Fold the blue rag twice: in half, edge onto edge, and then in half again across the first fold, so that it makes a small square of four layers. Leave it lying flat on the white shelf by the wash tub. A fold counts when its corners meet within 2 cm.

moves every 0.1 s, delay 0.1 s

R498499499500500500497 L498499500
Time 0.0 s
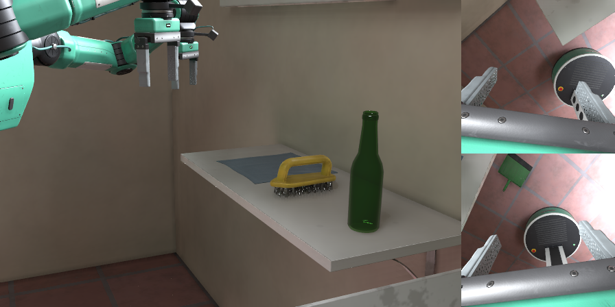C515 R466539528500600500462500407110e408509460 L469557654499600500463500407110e408539714

R500501502501503500500e501496503 L501502498499500499500
R502503507503507500488e500492503 L506507495497499496490e496496502
R506508515505514500500e503497506 L514516490494498493500e495503502
R510513523508522500490e507506511 L523525485491498489492
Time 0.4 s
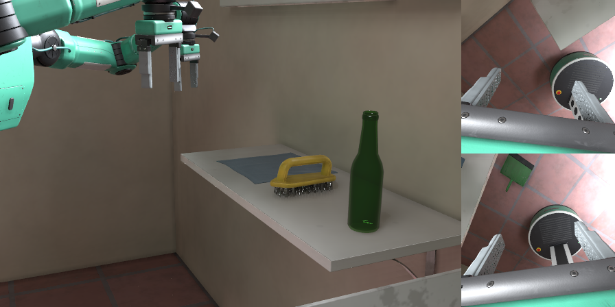C515 R467540530500600503455502411098e408507461 L471559653503600497464498407100e408539715

R514518528510528500500 L530532481489497486500
R516520531511532500490 L534536479488496484492
R516519532512532500500 L536533478489495485500
R515519532512532499490 L538527477491494487492
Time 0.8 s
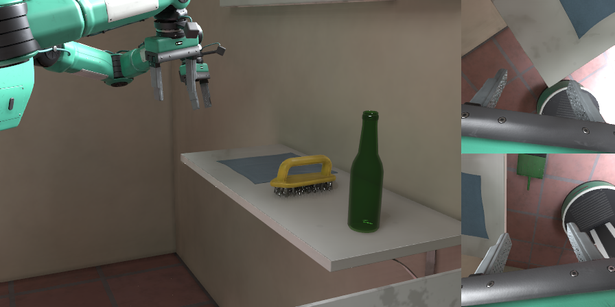C515 R474548543503599516422513438078e411511465 L485574645523596482468490406084e405549713

R515516528511529499500 L537519477494492491500
R513514524509525499500 L533512480497491495500e526509484
R512513521508523499491 L531506483499491498492e529529474
R512514524509525500500 L534504481500490500500e536542461
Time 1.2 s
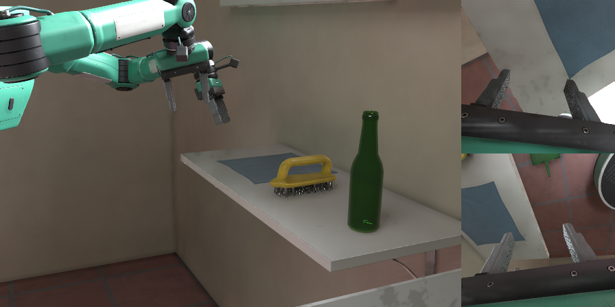C515 R481556555513595527405520477060e413517470 L500582636534592479478486403068e412552709

R515516528511528500491 L539502478502487501492e545538450
R517519529511531499500 L543501475503485503500
R517520528512532499495 L544500474504484503492
R515523526512532500500 L544499474504485503500
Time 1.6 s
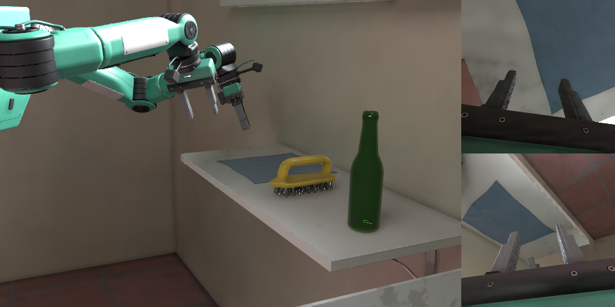C515 R488564567526591533405520522045e416523476 L518584627534593488498489401052e429567690

R514526523512532500495 L543499474503485503493
R513528522511533499500 L544499475503484503500
R513529520511533499497 L544499475504484503493
R512528519511531499500 L541499476504486503500
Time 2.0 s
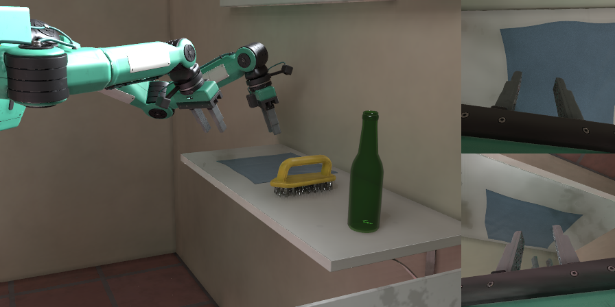C515 R495575577542585531427512567037e418530483 L537585616530596501521494402038e447568667

R511525517510528499500 L538500478503487503500
R508519513508522500500 L529499483502489502500
R504512509506515500500 L519498488501493501500
R501506504503508499500 L509498494501496500500
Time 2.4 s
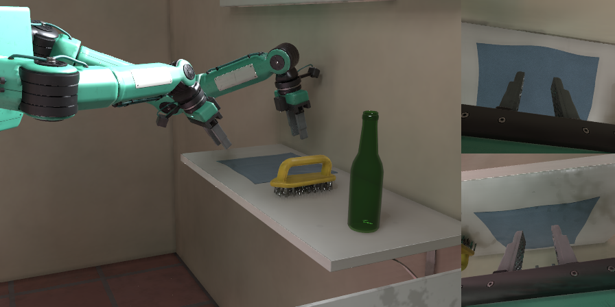C515 R500586584553581525457501590037e419537492 L552586608524597509537500407038e458560645

R499501501501503499503 L502498498501498499503
hold
L499498500500500500495
R499499499499500500496
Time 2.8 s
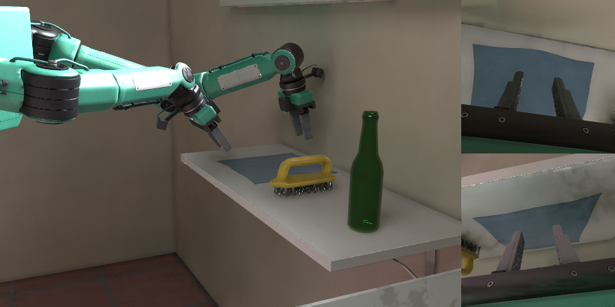C515 R500587584554581523461500592040e419539494 L553586607524597511540500408039e460558641

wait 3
L498498500
hold
R497498499
hold
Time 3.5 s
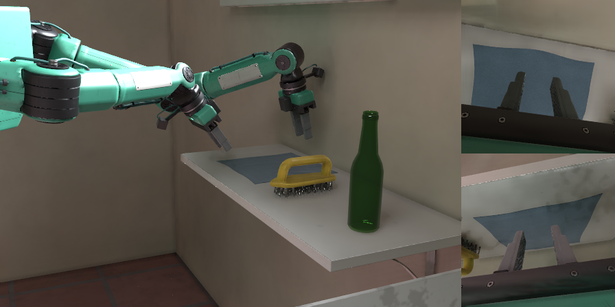C515 R500587584554581523461500592036e419539494 L553586607523597510540500408036e460558641

hold
hold
R503504501 L500505501500500498500
R509511503501499500500 L502515503501500497500
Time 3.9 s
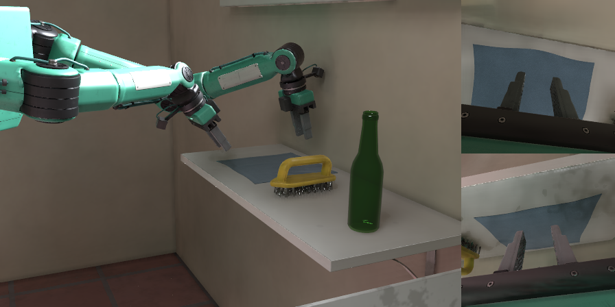C515 R500587584554581523461500592036e419539494 L553586607523597510540500408036e460558641

R514518505 L505524505502499496500
R518522506500499500500 L507528505502499495500
R518521507 L506527505502499495500
R515519506500499499500 L505524505502499496500
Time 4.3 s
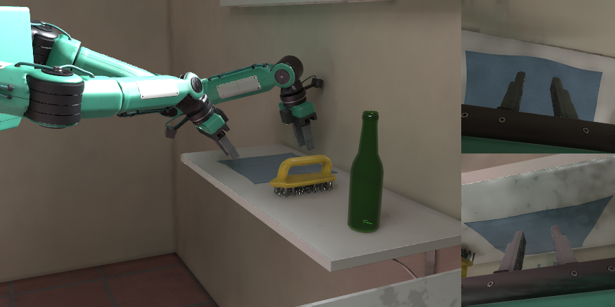C515 R506594586553581524460500591036e419543500 L556595609529595513540500409036e458562642

R511513504 L504518504501499497500
R507509502 L502512502500500498500
R504504500 L501506501
R501502501 L500504501501500499500
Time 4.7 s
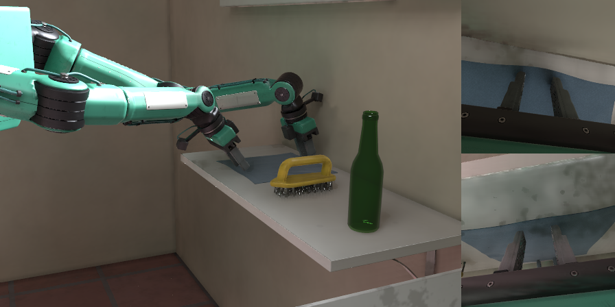C515 R512601588553581524459500591036e419546508 L558604611532594515542500409036e457566642

R501502500
R501502500 L499503500500500500500
hold
hold
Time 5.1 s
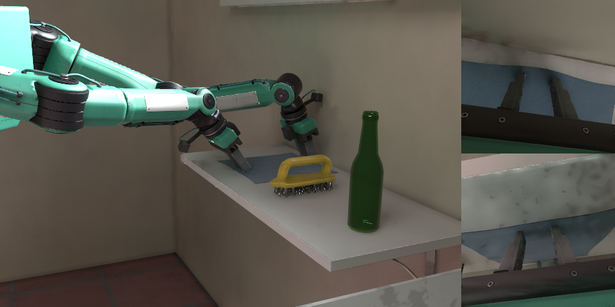C515 R513602589554581524459500591036e419547509 L558604611534593515541500409036e457566642

hold
R500501500 L498503500
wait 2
R499502500
hold
R500502500
hold
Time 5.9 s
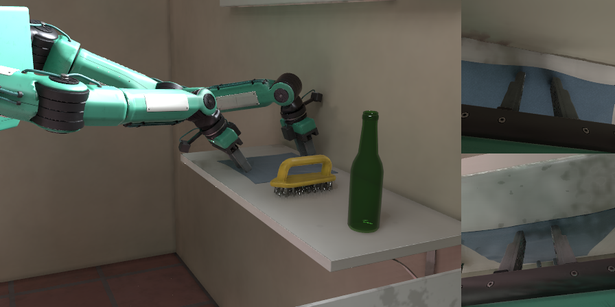C515 R513602589554581524459500591036e419547510 L558604611534593515541500409036e457566642

hold
R499502500500500500490 L499503500500500501491
hold
R498502499501500500490 L499503500499500501490
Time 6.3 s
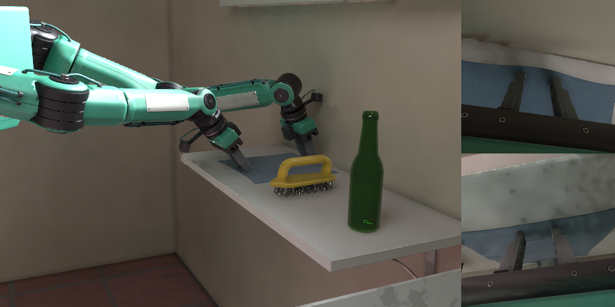C515 R513602589554581524459500591036e419547510 L558604611534593515541500409036e457566642

R498503499501500499500 L499502500499500502500
L499503500499500502492
R498503499501500499500 L500502500499500502500
R498504499501500499490 L500502501499500502491
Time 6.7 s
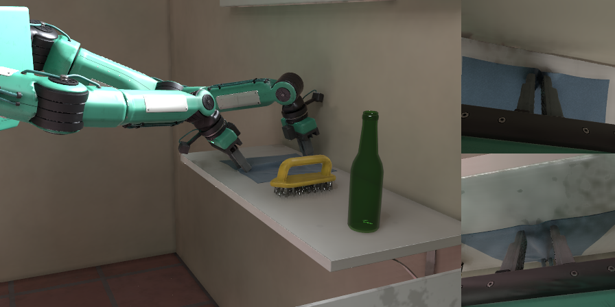C515 R513602589555579525459500591027e419547509 L559604611532594514541500409009e457565641

R497504499501500499490
R497504499500500499490 L500502500499500501500
R498504499500500500492
R498504499500500501492 L499502500500500501500
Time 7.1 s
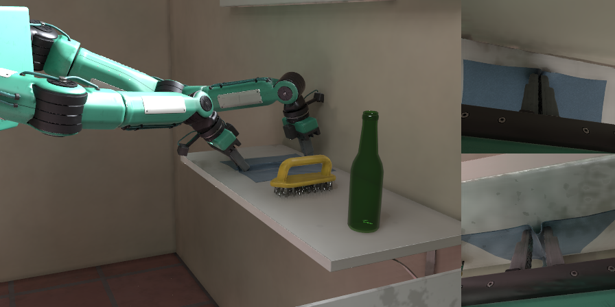C515 R513602589558577526459500591017e418548507 L559604611530595513541499409003e458564641

R498505499500500501495
hold
hold
hold
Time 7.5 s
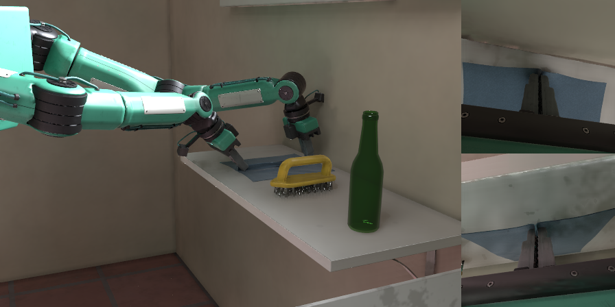C515 R513602589558577527459500591003e418548507 L559604611529595513541499409003e458564640

R498497499 L499494500
R497487499 L498485500
R495470498 L496468499
R492456496500499500500 L492455498500499499500
R491451492498496499500 L488449498498496498500
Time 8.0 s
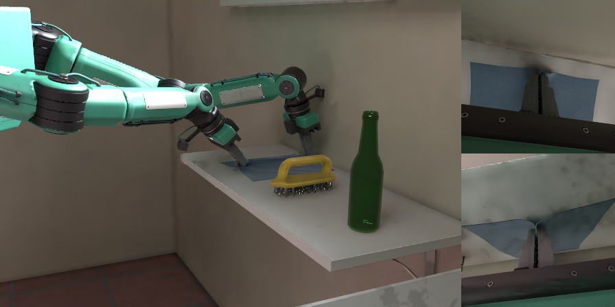C515 R513597588557578526459500591002e419545505 L559598611529595513541500409002e458563641

R492454488496493498500 L486453499496493498500
R498465485493490496500 L488464502493490496500
R503477483492487495500 L489475504491487495500
R506485484491485494500 L490483506491485494500
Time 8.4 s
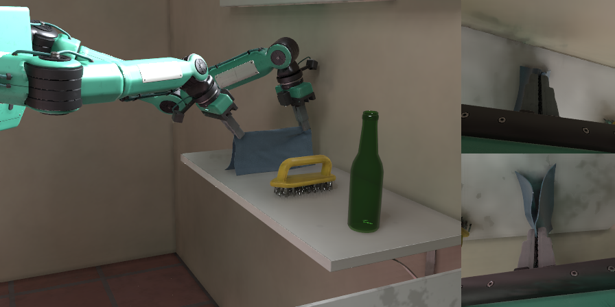C515 R510580585557577527452505588002e420534497 L555581611531595511547494412002e459560645

R508489484491485493500 L491488506492484493500
R509494486492485492500 L492493505492485492500e493510511
R511497486493485492500 L492496505492485492500
R513498487493485492500 L492498505492485492500
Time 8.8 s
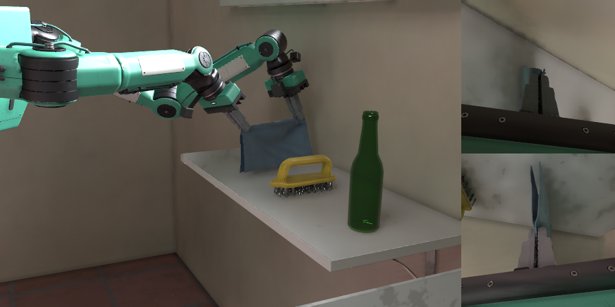C515 R514574578559575530434523572002e420531492 L551575613539592506566476428002e455564650

R513498488494485491500 L492499504493485491500
R513499488494485490500 L491499504494485491500
R513499488495485490500 L490498503494485491500
R513499489495485490500 L490498503495485490500
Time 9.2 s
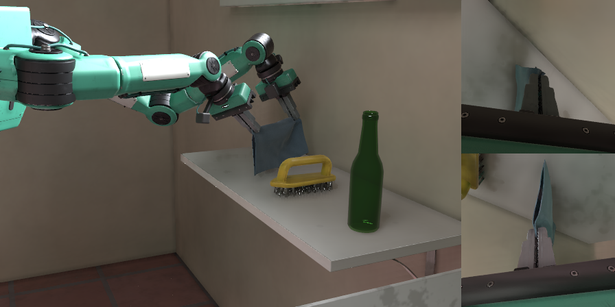C515 R519574573560572535425536555002e419532489 L548575615548587506575462445003e450571654

R514499490495485490500 L491499502495485490500
R514499492496485490500 L490499501496485490500
R514499492497485489500 L490499500497485490500
R514499493498485489500 L489499500497485489500
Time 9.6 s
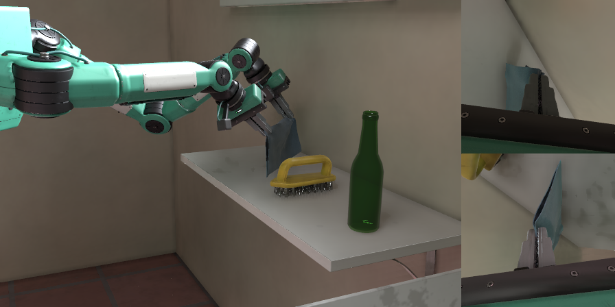C515 R527574568561565545421552531003e418536488 L544575617560579512578446469002e446578656

R515498493498485489500 L489499499497485489500e492512498
R515499494498485488500 L489499498498485489500
R515499494499486488500 L489499498499485489500
R514499495499486489500 L490499497500486489500
